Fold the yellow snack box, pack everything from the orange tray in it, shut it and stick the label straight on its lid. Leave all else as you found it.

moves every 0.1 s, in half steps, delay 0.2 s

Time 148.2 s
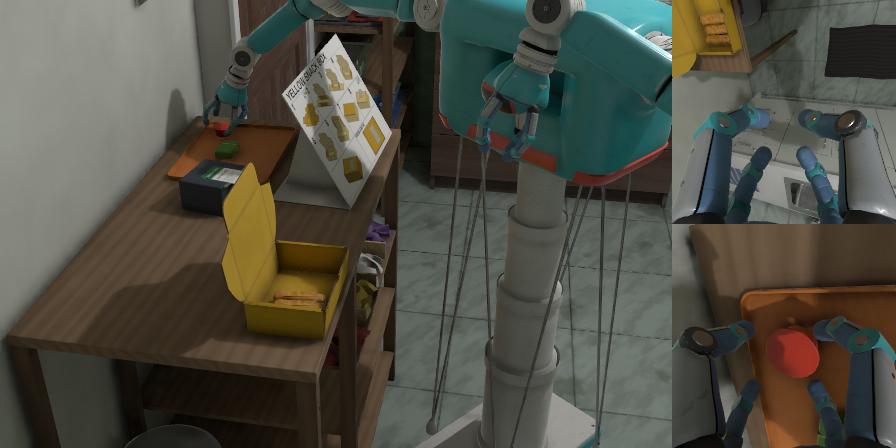C531 R419734776462592511542527414069t500458623i541500623m500541623r459500623e495642752 L557645546467594489581534547038t500526623i526500623m500475623r474500623e628620511

hold
hold
Rt500504500i496500500m500496500r504500500
Rt500512500i488500500m500488500r512500500
R502504501t500512500r512500500
Rt500511500i489500500m500489500r512500500
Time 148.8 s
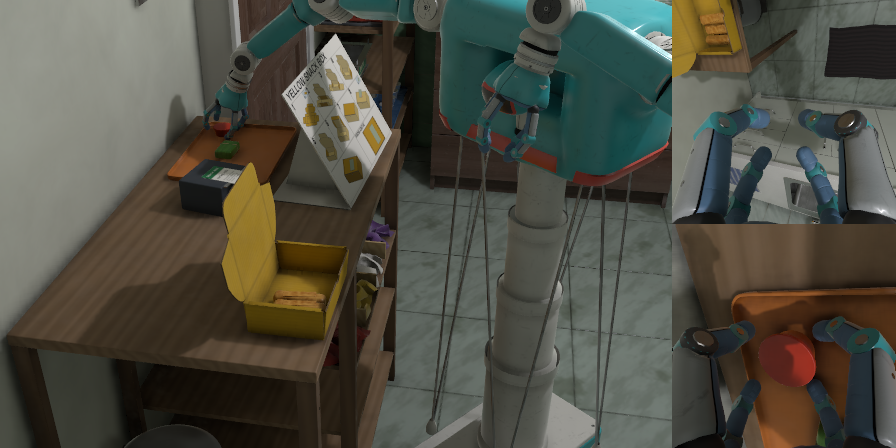C531 R419735776463592511542527414055t500466623i535500623m500534623r465500623e495644751 L557645546467594489581534547038t500526623i526500623m500475623r474500623e628620511

Rt500504499i495500499m500495499r506500499
Rt500509497i487500496m500487496r512500496
Rt500515493i479500491m500479491r520500491
Rt500515494i478500491m500479491r521500491
hold
Rr519500492
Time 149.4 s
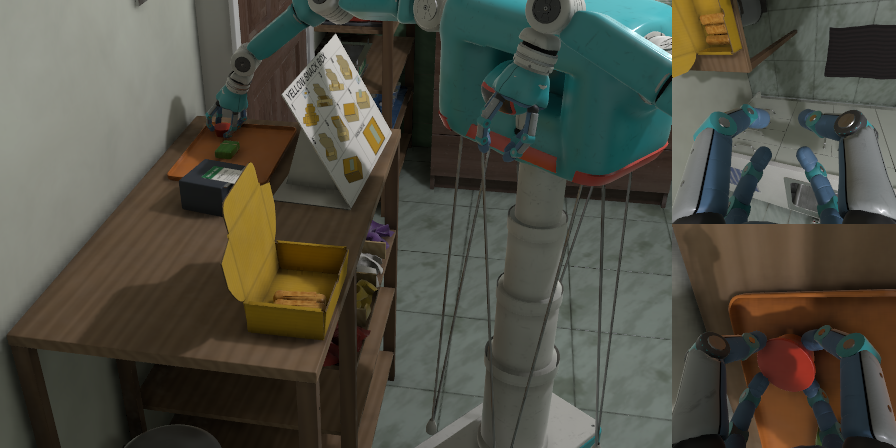C531 R419735776462592511542528414043t500472622i529500622m500528622r472500622e495644751 L557645546467594489581534547038t500526623i526500623m500475623r474500623e628620511

R502498501
R502496501
R502494501
R500490500
R500480500
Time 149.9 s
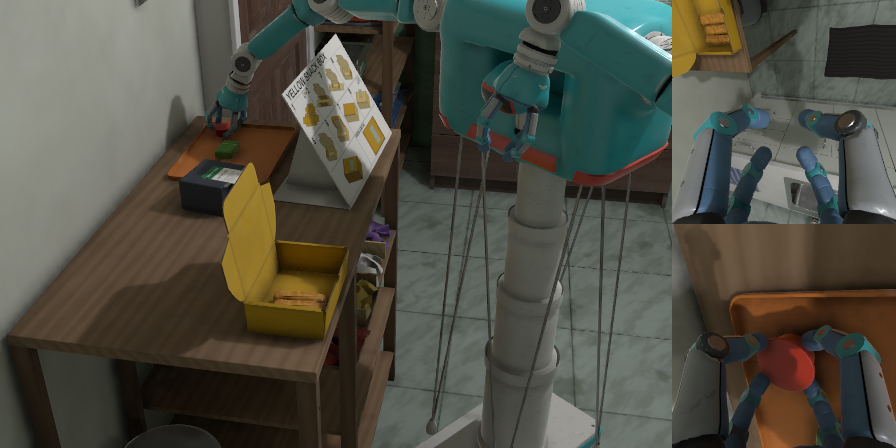C531 R419735776462592511542528414042t500472622i529500622m500528622r473500622e495643752 L557645546467594489581534547038t500526623i526500623m500475623r474500623e628620511

R501448496
R500412486
R504412452
R508434418
R510454402498498499500
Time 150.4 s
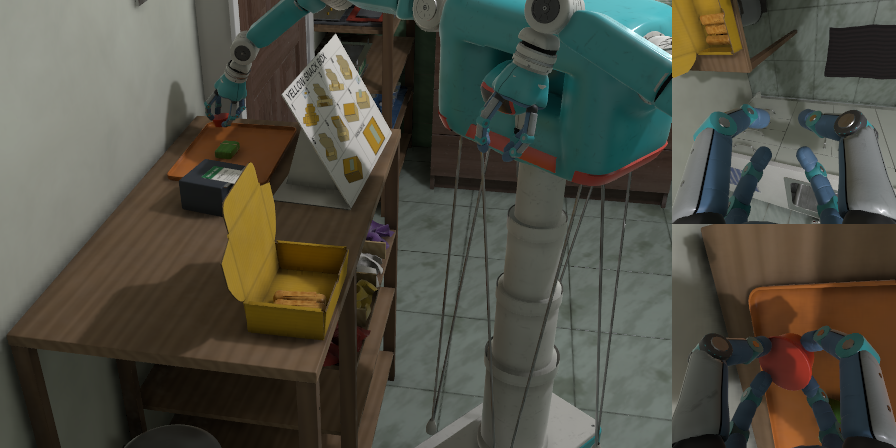C531 R419720771462592511542528414037t500476621i528500622m500527622r475500621e497628754 L557645547467594489581534547038t500526623i526500623m500475623r474500623e628620511

R509462396
R510464392
R511464393
R510466395
R508466394498498499500
